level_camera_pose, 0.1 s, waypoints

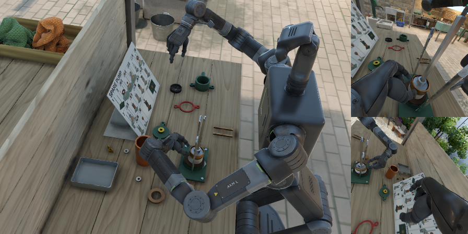R 61 898 1263, -6 100 -7, -65 -9 -76, 44, tips 15 7 125, 15 87 125, 6 43 74, -10 40 66, -22 39 59. L 117 1135 936, 74 67 1, 2 0 -100, 19, tips 14 -23 124, 15 -71 125, 6 -43 74, -10 -40 66, -21 -39 60. Base. Camera 2000, 4 71 70, 100 -6 0
R515724566494600493435491424044t500500500i500500500m500500500r500500500l500500500 L529784484574567501502500400019t500500500i500500500m500500500r500500500l500500500 B500500500

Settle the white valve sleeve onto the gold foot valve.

Rt500499500m500500499 L529784484575566501501500400021t500503500i500497500m500500499r500501499l500501499
